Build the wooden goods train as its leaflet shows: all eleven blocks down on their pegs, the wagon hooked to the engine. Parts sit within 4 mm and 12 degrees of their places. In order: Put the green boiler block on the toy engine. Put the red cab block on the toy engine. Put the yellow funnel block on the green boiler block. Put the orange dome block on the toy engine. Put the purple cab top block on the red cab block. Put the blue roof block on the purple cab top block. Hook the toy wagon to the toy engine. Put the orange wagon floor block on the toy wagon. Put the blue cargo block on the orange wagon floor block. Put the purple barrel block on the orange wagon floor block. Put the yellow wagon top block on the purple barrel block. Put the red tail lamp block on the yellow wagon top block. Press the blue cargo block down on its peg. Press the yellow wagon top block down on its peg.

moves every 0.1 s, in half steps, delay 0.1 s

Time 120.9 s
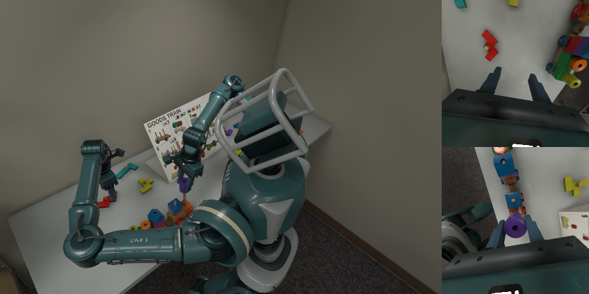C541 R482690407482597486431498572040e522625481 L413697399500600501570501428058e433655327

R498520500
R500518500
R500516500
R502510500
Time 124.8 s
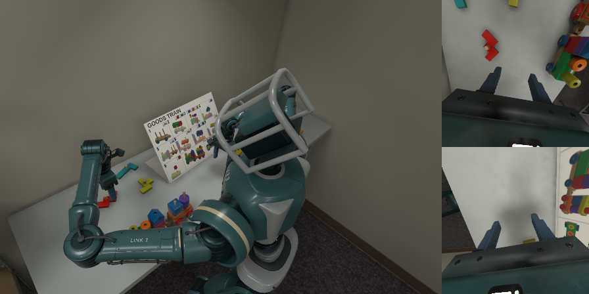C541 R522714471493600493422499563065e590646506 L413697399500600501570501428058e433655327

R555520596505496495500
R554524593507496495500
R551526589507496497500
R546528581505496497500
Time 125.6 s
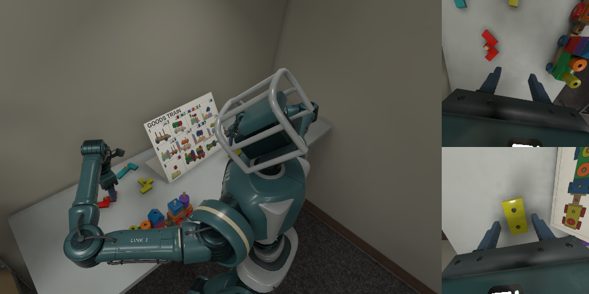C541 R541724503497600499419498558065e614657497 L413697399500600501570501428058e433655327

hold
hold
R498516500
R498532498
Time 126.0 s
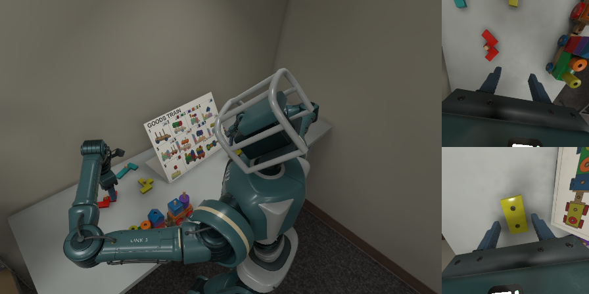C541 R541725504497600499419498558065e614657497 L413697399500600501570501428058e433655327

R498540498
R498534500
R498520500500498500500
hold
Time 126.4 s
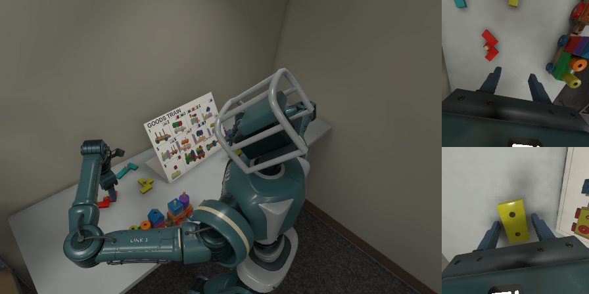C541 R541733503498600499419498558065e612657498 L413697399500600501570501428058e433655327

hold
R500500500500500500470
hold
hold
hold
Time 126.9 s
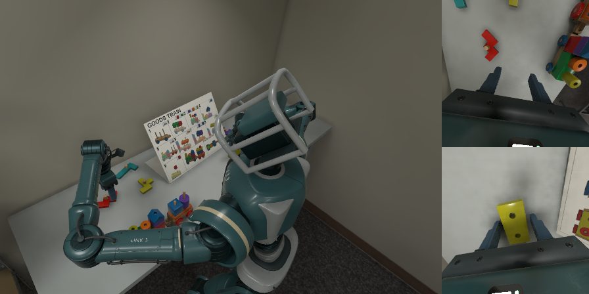C541 R541733503498600499418498557055e612657498 L413697399500600501570501428058e433655327

hold
hold
R500496500
R500478500
R498460500
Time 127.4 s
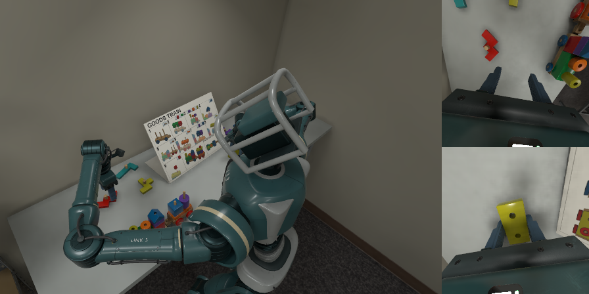C541 R541733503498600499418498558044e612657498 L413697399500600501570501428058e433655327

R500452500
R500456502
R500472502
R500490500
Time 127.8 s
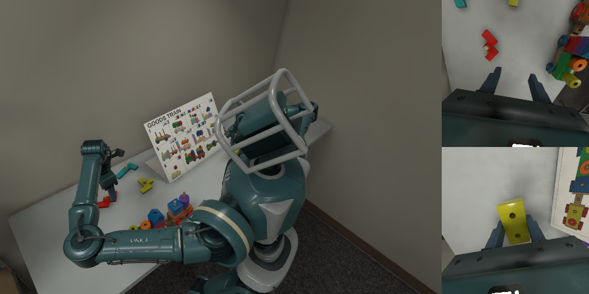C541 R541724503497600499418498558044e614657497 L413697399500600501570501428058e433655327

hold
hold
R493484486500502500500
R482468471
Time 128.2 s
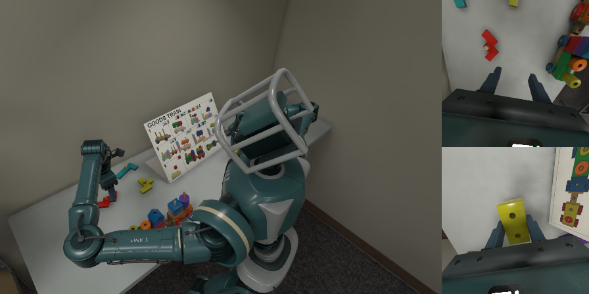C541 R541723503498600499418499558044e614657497 L413697399500600501570501428058e433655327

R464458447500504500500
R452456426500504500500
R447462413500504500500
R445470404500504500500
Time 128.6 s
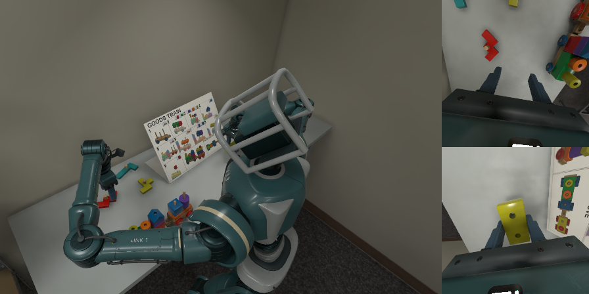C541 R533714491497600500420498560044e608654500 L413697399500600501570501428058e433655327

R445474404500506500500
R443474406498506500500
R443470406498504500500e382454516
R441468405498504500500e374446504
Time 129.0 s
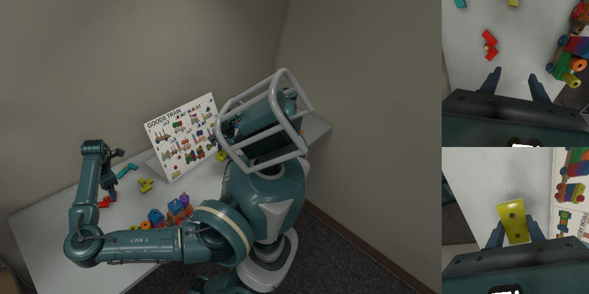C541 R521708471498600500422499563044e589647507 L413697399500600501570501428058e433655327

R439468405500506502500
R439470403500506502500
R443472406498506502500
R443472406
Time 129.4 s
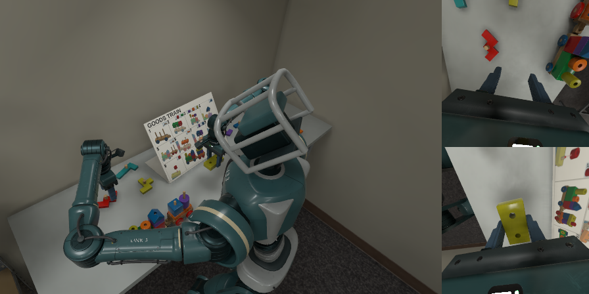C541 R509702451498600500424498565044e562637506 L413697399500600501570501428058e433655327

R443472406498504500500e388464449
R441472403500506500500e391462438
R439472403500506502500e400468431
R439472403500504502500
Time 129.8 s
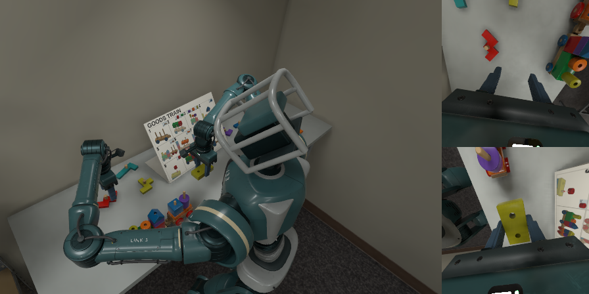C541 R497696431498600500427499568044e538630495 L413697399500600501570501428058e433655327

R444476410500504502500
R449482415500504500500
R461496436500504500500
R475508456
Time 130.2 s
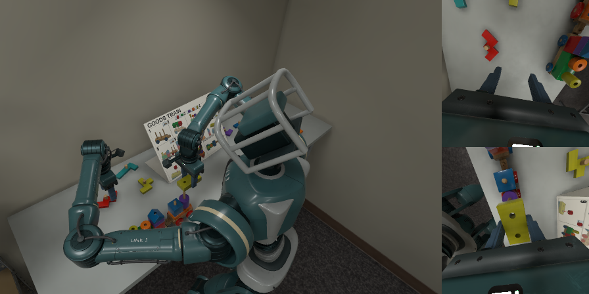C541 R486692413498600501429498570044e520626480 L413697399500600501570501428058e433655327

R488510479498502502500
hold
hold
hold
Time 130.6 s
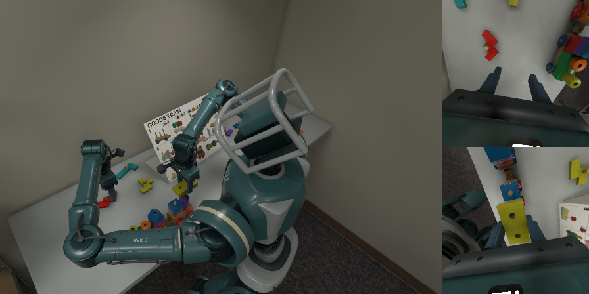C541 R484693409498600500430499571044e515627475 L413697399500600501570501428058e433655327

R488500489
R476502478500498500500
R474510476
R481516482
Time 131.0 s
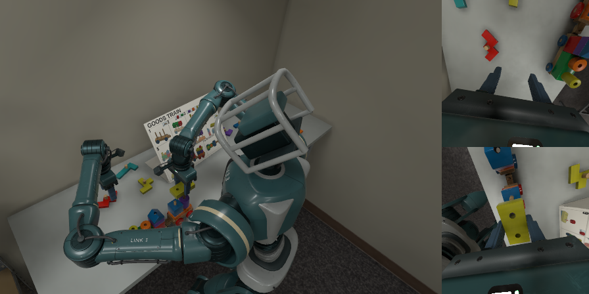C541 R480694406498600500429499571044e514627473 L413697399500600501570501428058e433655327

R492516490
R497514497
R500518500
R500522500
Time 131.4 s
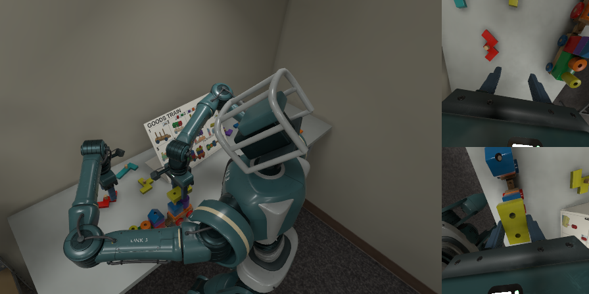C541 R479697404498600500429499571044e511629470 L413697399500600501570501428058e433655327

R502516500
hold
hold
hold
R498516502
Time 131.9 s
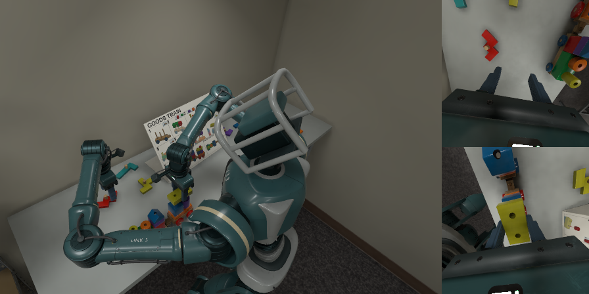C541 R479700404498600500429499571044e511631470 L413697399500600501570501428058e433655327

R496532501
R498538500
R500532498500500500514e495506495
R502518498e498500498
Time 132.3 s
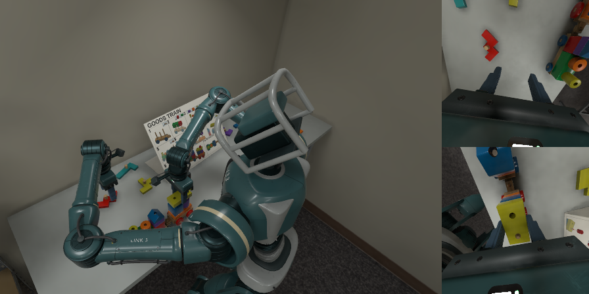C541 R478705404498600500429499571044e509633470 L413697399500600501570501428058e433655327

hold
hold
R500500502
hold
hold
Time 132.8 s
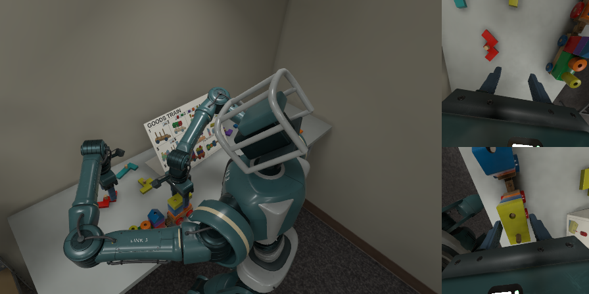C541 R479707404498600500429499571058e509633469 L413697399500600501570501428058e433655327

hold
R500478502
R501454506
R512442531502498498500
R526448559505494495503
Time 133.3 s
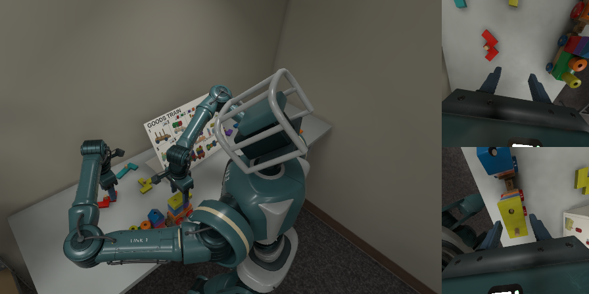C541 R479701405498600500429499571058e510631470 L413697399500600501570501428058e433655327

R539464586505492495500
R548484600508492493497
R551498607508494493500
R548502609508492493500
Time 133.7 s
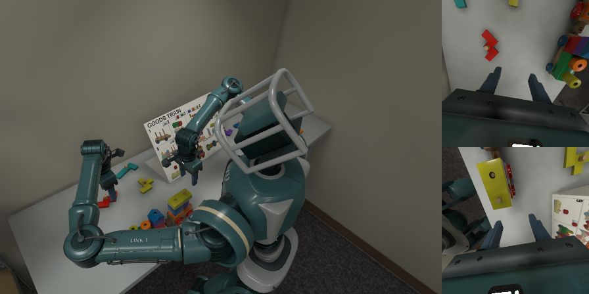C541 R487695424501600504426498567055e521628482 L413697399500600501570501428058e433655327

R545504612508492493500e583504563
R547506616508492491500e588506558
R551508615508494493500e593512553
R553512616508494493503
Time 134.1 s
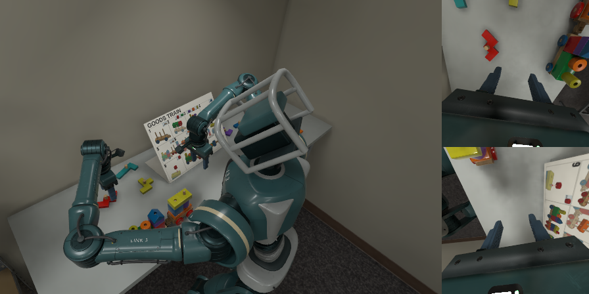C541 R497696447506599509422499563055e538629495 L413697399500600501570501428058e433655327

R550510611508492493500
R547508606508492493500
R546508608510492494500
R548510609510492494497e587518515
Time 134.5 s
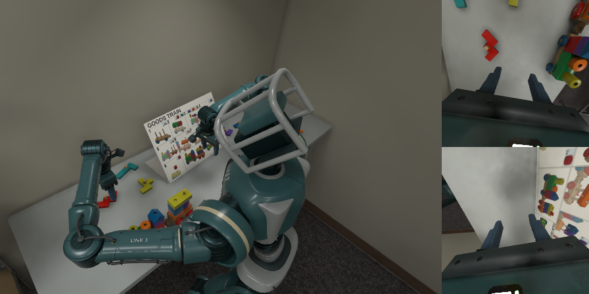C541 R507698470509599514419499558055e559634504 L413697399500600501570501428058e433655327

R549512613510494494500
R549512613509494496494
R547510614509492496500
R544508618510492494500
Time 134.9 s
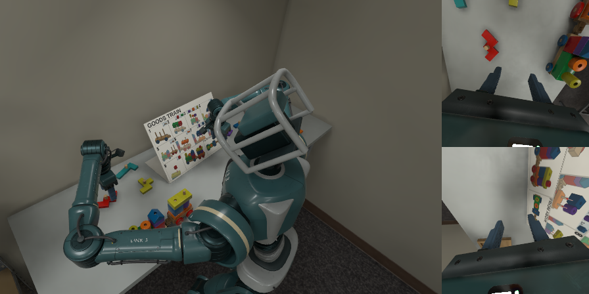C541 R518700493511597520416499554052e578639507 L413697399500600501570501428058e433655327

R544506618510494494500
R545506614510494494500
R548506611509492496503
R547506612509492496500e543514489
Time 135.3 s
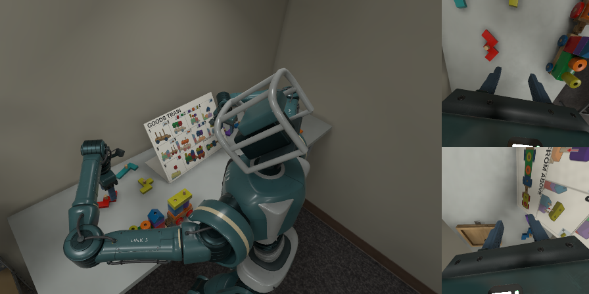C541 R527701516514595526413499550052e591645506 L413697399500600501570501428058e433655327

R544510612509492496500
R540512611509492496495
R541512613509492496500
R540506617511494496500
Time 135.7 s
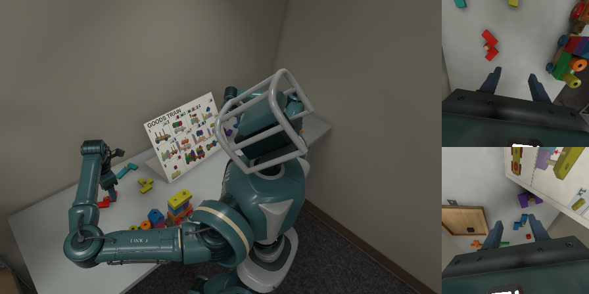C541 R536704539515594532410500544050e599649504 L413697399500600501570501428058e433655327

R541504615511494496500
R541504615511492496500
R544506612511492496500
R546508608511492498500e489496504
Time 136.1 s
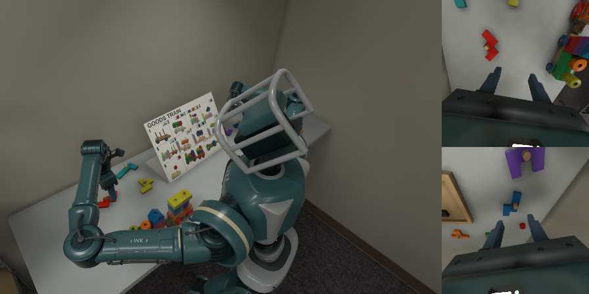C541 R546705563516591539408500540050e600650504 L413697399500600501570501428058e433655327

R544510610509492498500
R543510616511492498500
R542522611511492496500
R543534603511492498500
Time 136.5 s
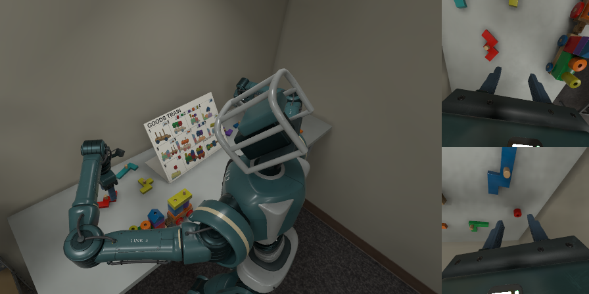C541 R556708586516588545406499535050e596650505 L413697399500600501570501428058e433655327

R536550590511492498500
R525564573511494498500
R510562547509494498500
R501550523506496499500
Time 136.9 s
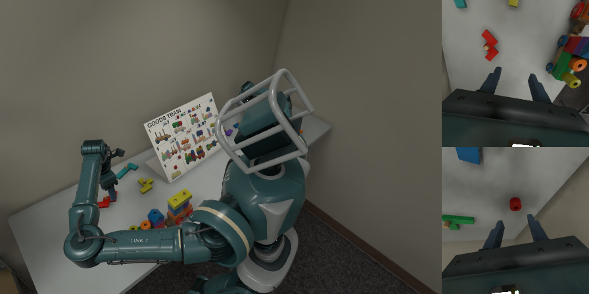C541 R563719602516585550405500530050e585654508 L413697399500600501570501428058e433655327

R496526507
R498510502
hold
hold
R496514501
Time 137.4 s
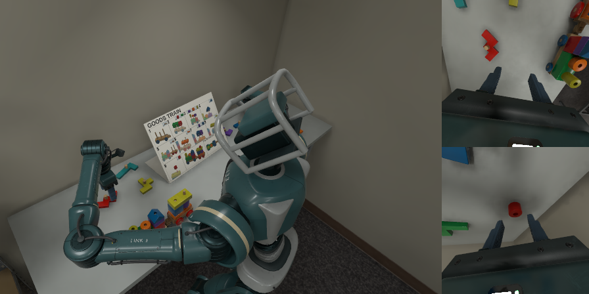C541 R563724604515584552404499529050e581658508 L413697399500600501570501428058e433655327

R493528503
R493534505
R497530503
R500518502
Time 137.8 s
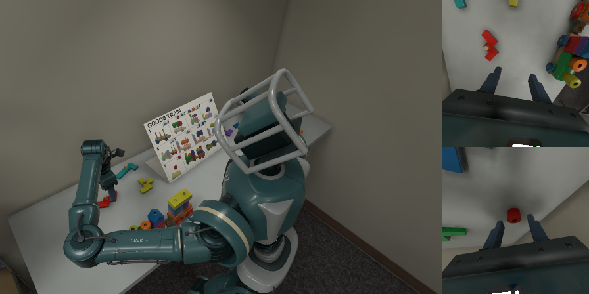C541 R563729604515584552404499529050e577661508 L413697399500600501570501428058e433655327

hold
hold
R498500500500500500470
hold
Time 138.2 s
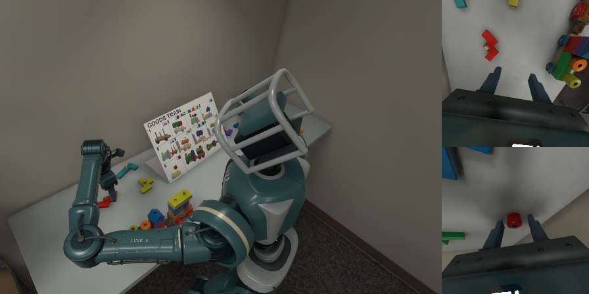C541 R562731605515584552404499529050e576663508 L413697399500600501570501428058e433655327

hold
hold
hold
hold
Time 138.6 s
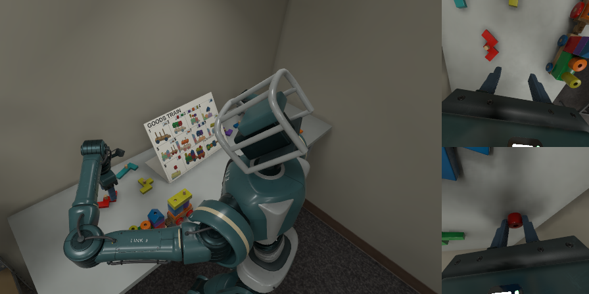C541 R562731605515584552404499529029e576663508 L413697399500600501570501428058e433655327

R500498500
R502480500
R502458500
R500450500
R498454502
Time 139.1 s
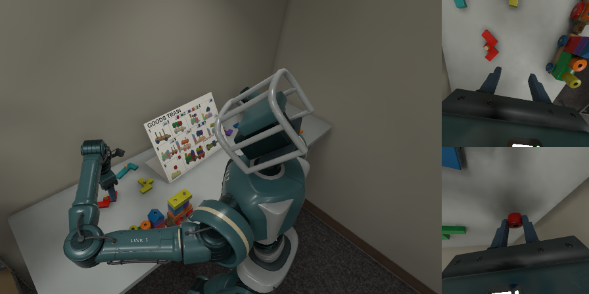C541 R562725605515584552404499529029e578660508 L413697399500600501570501428058e433655327

R499474504
R500490502
hold
hold
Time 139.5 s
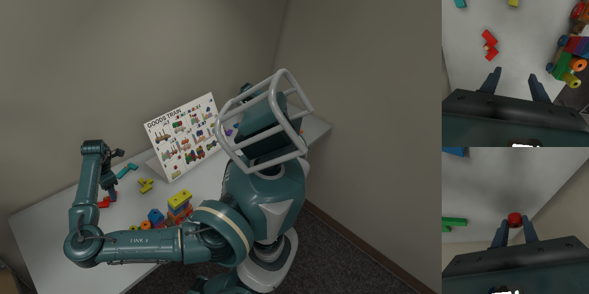C541 R562721605515584552404499529029e579657508 L413697399500600501570501428058e433655327

R497478495500502500500
R493456486500506500500
R484440460500510500500
R475436433500512500500
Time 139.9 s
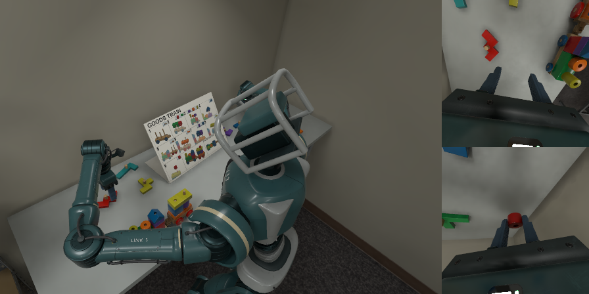C541 R561715603517584552405499532029e581655508 L413697399500600501570501428058e433655327

R464446412500514500500
R458462399500516500500
R458478393498518500500
R460486391498518500500
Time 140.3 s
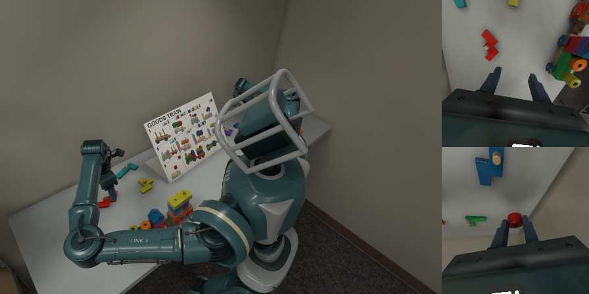C541 R554705584521583551409499541029e593650506 L413697399500600501570501428058e433655327

R460488391498516500500
R456488388498516500500
R456486388498516500500
R456486388498516500500
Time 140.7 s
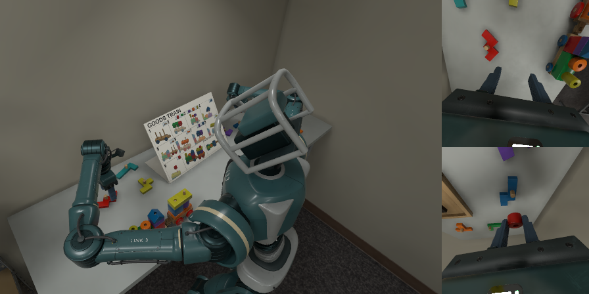C541 R545702562527584548414498551029e597649505 L413697399500600501570501428058e433655327

R457488386498516500500e472482506
R457490386498516500500
R456492388498516500500
R457492386498516500500e443476508
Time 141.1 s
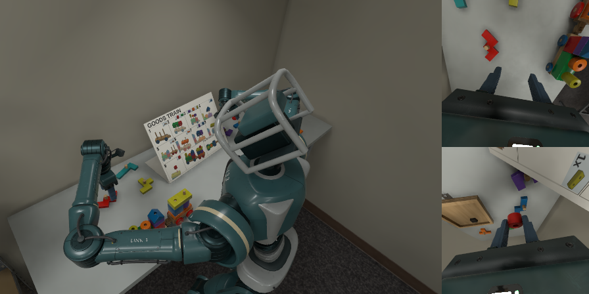C541 R536699539532584545420498560029e593647506 L413697399500600501570501428058e433655327

R455494386498516500500e437470507
R455494384498516500500
R455492384498518500500
R455488384498516500500e413460494
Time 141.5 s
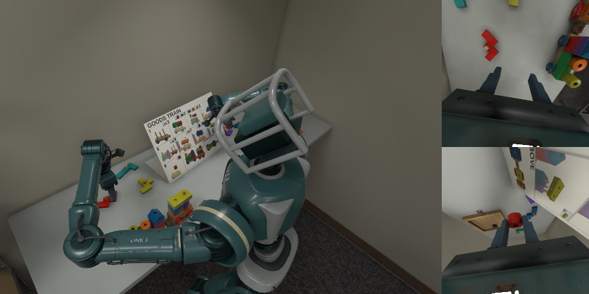C541 R527697516537584541428498569029e581642507 L413697399500600501570501428058e433655327

R457486384498516498500e407446484
R457484386498516500500e407444476
R453486386496518499500e402450469
R451488385496518499500e400458462
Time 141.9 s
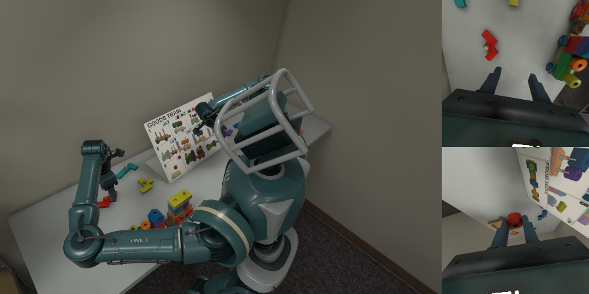C541 R518694492541584537436498577029e563632504 L413697399500600501570501428058e433655327

R449490385498516500500e398456450
R448492382498516500500e402464444
R450492383498516500500e408478443
R453494384498518500500e414490443
